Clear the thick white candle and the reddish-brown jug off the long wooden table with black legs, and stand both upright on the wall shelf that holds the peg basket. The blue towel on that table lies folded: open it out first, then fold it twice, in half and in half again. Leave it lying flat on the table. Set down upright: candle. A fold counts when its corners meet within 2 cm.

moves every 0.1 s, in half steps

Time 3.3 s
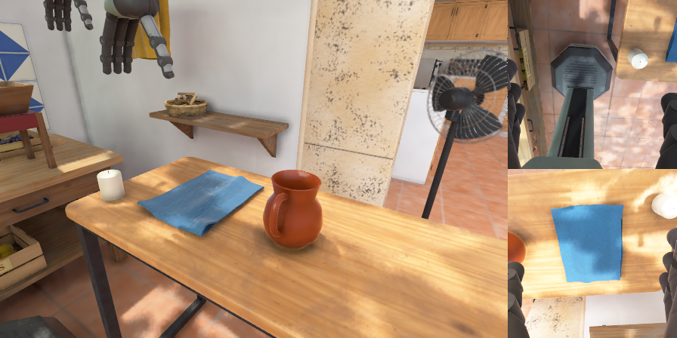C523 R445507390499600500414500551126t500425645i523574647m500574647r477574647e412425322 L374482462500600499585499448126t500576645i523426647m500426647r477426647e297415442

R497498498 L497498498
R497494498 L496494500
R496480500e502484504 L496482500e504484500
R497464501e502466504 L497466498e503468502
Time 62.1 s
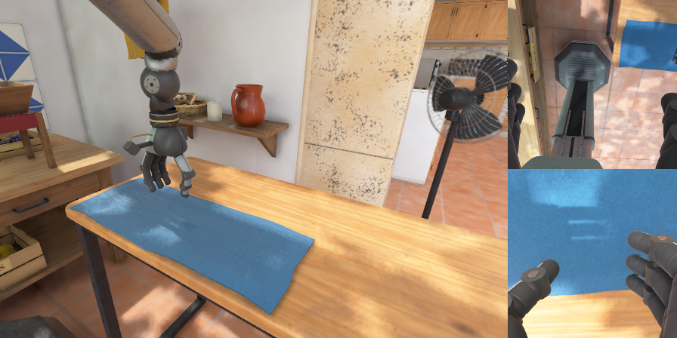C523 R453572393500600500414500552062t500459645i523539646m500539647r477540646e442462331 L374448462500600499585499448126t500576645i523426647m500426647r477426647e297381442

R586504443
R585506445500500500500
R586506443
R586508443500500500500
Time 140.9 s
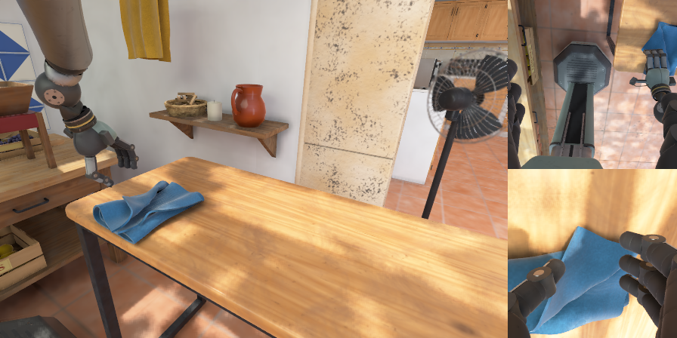C523 R412572411521591536535459584050t500465645i523533647m500533647r477533646e443473333 L374460462500600499585499448126t500576645i523426647m500426647r477426647e297393441

R489508491526512487500
R488506493521510491500
R490504494518508492500
R489504498517506491500
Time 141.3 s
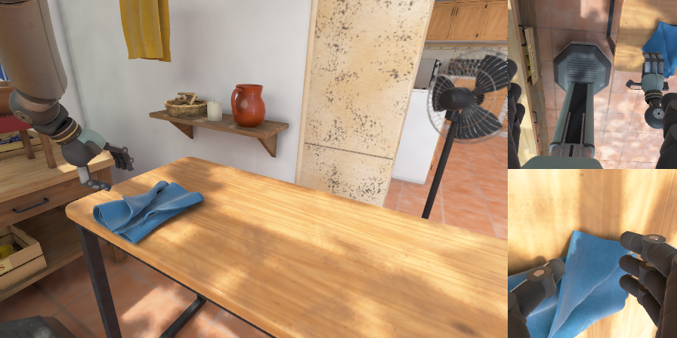C523 R411573410530583547538445574050t500465645i523533647m500533647r477533646e440476324 L374460462500600499585499448126t500576645i523426647m500426647r477426647e298393441

R492504498516506493500
R494502499516506493500
R496502500516508493500e493550512
R497502498517508491500
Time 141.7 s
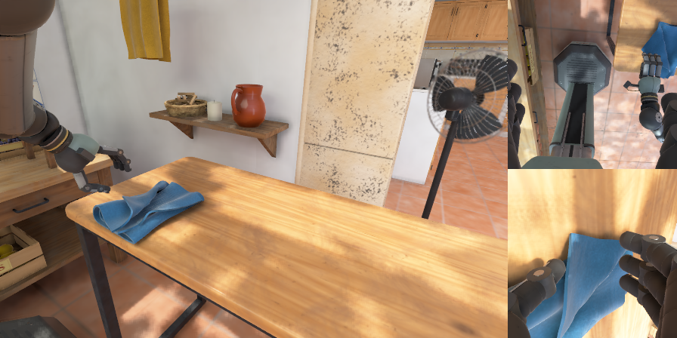C523 R410574410536577553540436566050t500465645i523533647m500533647r477533646e439484324 L374460462500600499585499448126t500576645i523426647m500426647r477426647e298393442

R496506495519510490500
R498506496522510490500e480582530
R498512496520510489500
R499522497514508492500e477558508
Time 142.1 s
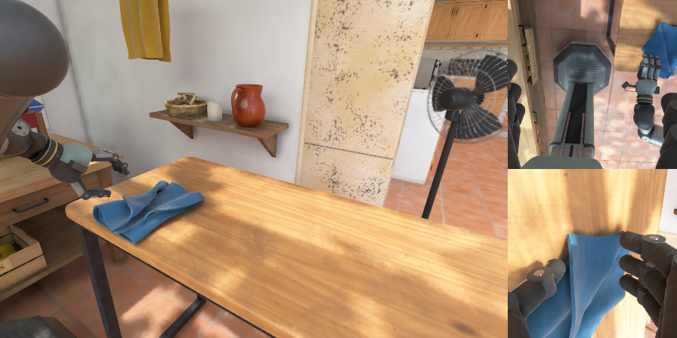C523 R410577409544567560539425554050t500465645i523533647m500533647r477533646e435499329 L374460462500600499585499448126t500576645i523426647m500426647r477426647e298393442

R503530499507504495500e481532496
R508538502e487516490
R509534505e492508493
hold
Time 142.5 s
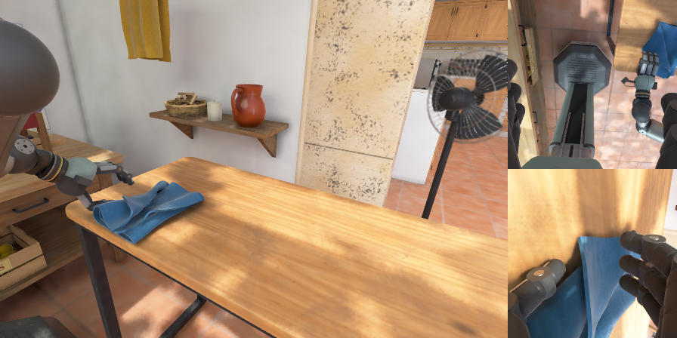C523 R412584409546564561539424551050t500465645i523533647m500533647r477533646e432504328 L374460462500600499585499448126t500576645i523426647m500426647r477426647e298393442

R499502502
hold
hold
hold
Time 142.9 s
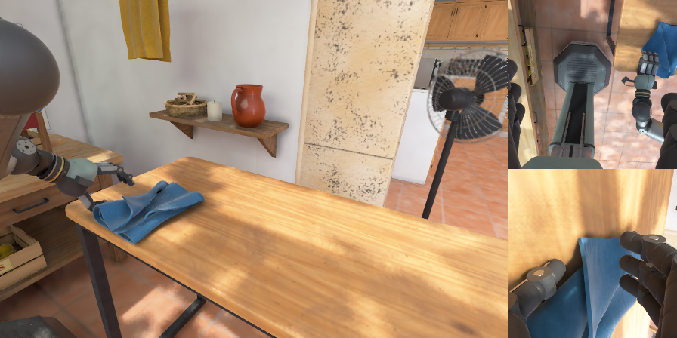C523 R412585409546565561539424552050t500465645i523533647m500533647r477533646e432504327 L374460462500600499585499448126t500576645i523426647m500426647r477426647e298393442

hold
hold
R496496500
hold
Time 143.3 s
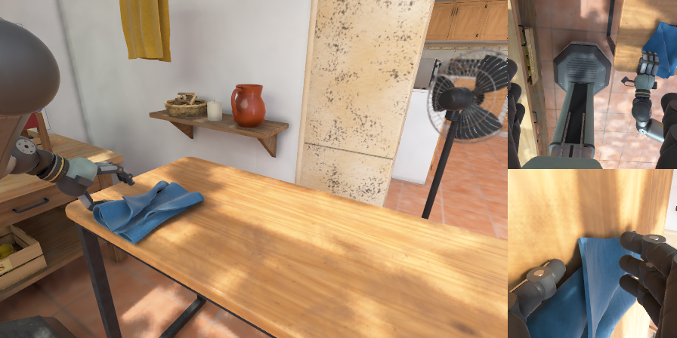C523 R412584409546565561539424552050t500465645i523533647m500533647r477533646e432504327 L374460462500600499585499448126t500576645i523426647m500426647r477426647e298393442

hold
hold
R509500505
R521500512
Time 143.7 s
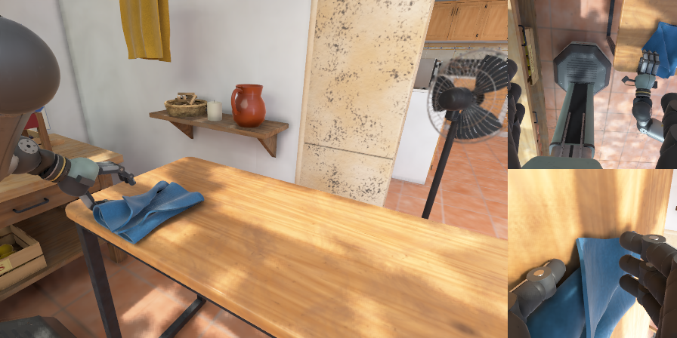C523 R413584410546565561539424552050t500465645i523533647m500533647r477533646e432504327 L374460462500600499585499448126t500576645i523426647m500426647r477426647e298393442

R522498517
R518498520
R515496522
R515496522
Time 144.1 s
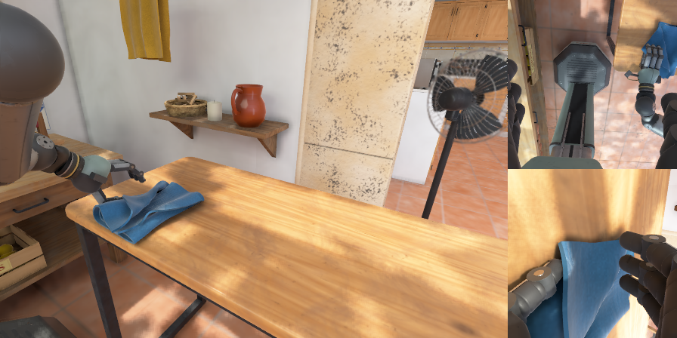C523 R418584415546565561539424552050t500465645i523533647m500533647r477533646e434501328 L374460462500600499585499448126t500576645i523426647m500426647r477426647e298393442

R515494522
R513488521
R508480518
R503478515
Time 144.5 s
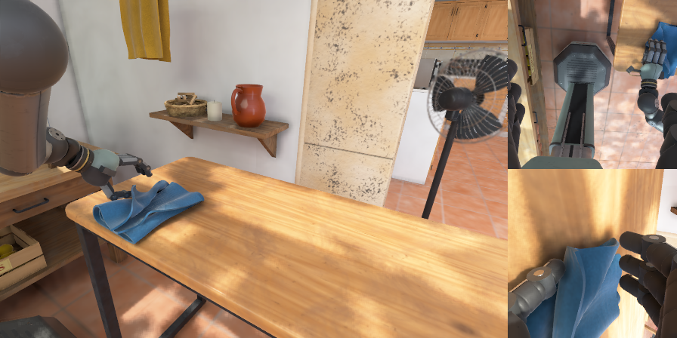C523 R421582420546565561539424552050t500465645i523533647m500533647r477533646e435498328 L374460462500600499585499448126t500576645i523426647m500426647r477426647e298393442

R499486509
hold
R498496499
hold
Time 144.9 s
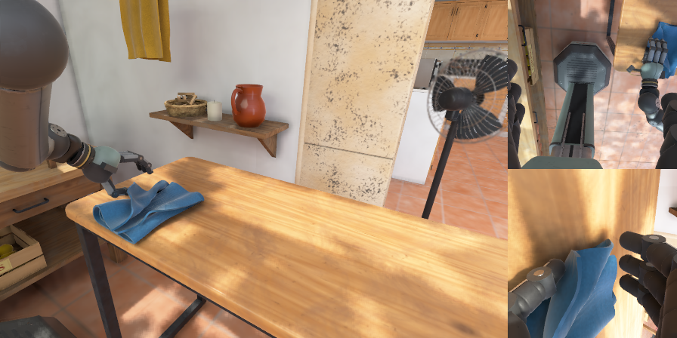C523 R421581420546565561539424552050t500465645i523533647m500533647r477533646e436497328 L374460462500600499585499448126t500576645i523426647m500426647r477426647e297393442

hold
hold
hold
hold
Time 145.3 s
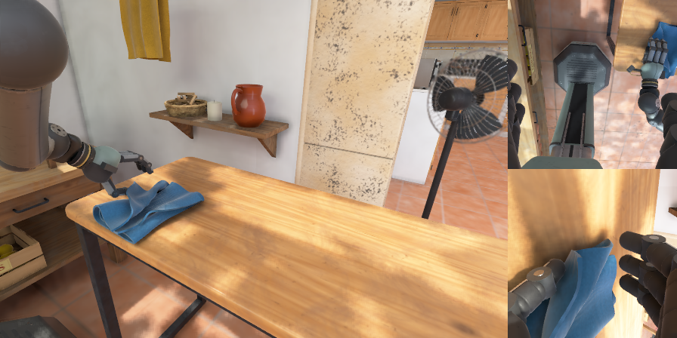C523 R421581420546565561539424552050t500465645i523533647m500533647r477533646e436497328 L374460462500600499585499448126t500576645i523426647m500426647r477426647e298393442

hold
hold
hold
R497500501496502502500t500502500i500498500m500498500r500498500
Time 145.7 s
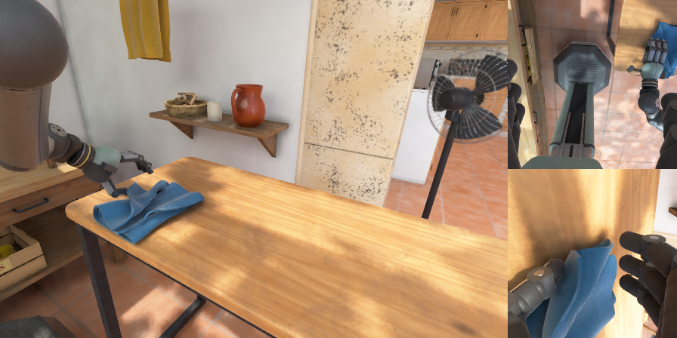C523 R421581420546565561539424552050t500465645i523533647m500533647r477533646e436497328 L374460462500600499585499448126t500576645i523426647m500426647r477426647e298393442

R499500502492504507500i500499500m500499500r500499500
R499498502489504507500t500509498i500495499m500495499r500495499
R499498502489504507500t500502500i500497500m500498500r500498500
R497500501490502510500t500504500i500495500m500495500r500496500
